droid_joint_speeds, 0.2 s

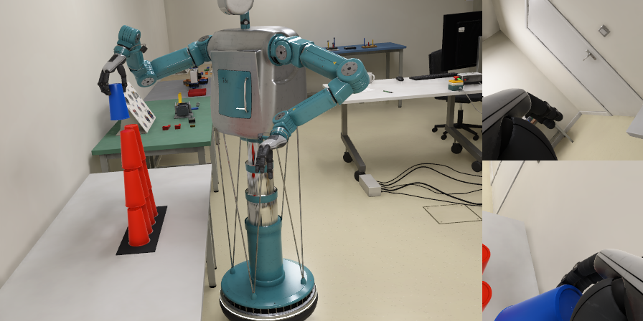R joints 68 35 -37 105 46 -105 39, 528 -220 534, 0 0 -100, 100 3 0, 52, tips 15 13 125, 22 79 125, 4 80 125. L joints -1 79 -42 124 -25 -66 111, 401 435 293, 45 21 -87, -78 -37 -50, 96, tips 15 12 123, 21 -106 124, 4 -106 125. Torso joints 454. Base. Camera 1474 1516 826, -64 -71 -30, -72 69 -7

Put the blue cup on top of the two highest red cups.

[0.49, -0.49, -0.42, -0.44, -0.01, 0.00, 0.17, 0.62, 0.000, 0.000, 0.000, 0.000, 0.000, 0.000, 0.000, 0.000, 0.000, 0.00, 0.00, 0.00, -0.01, 0.00, 0.01, 0.00, 0.00, 0.000, 0.000, 0.000, 0.000, 0.000, 0.000, 0.000, 0.000, 0.000, 0.002, 0.000, 0.000, 0.00]
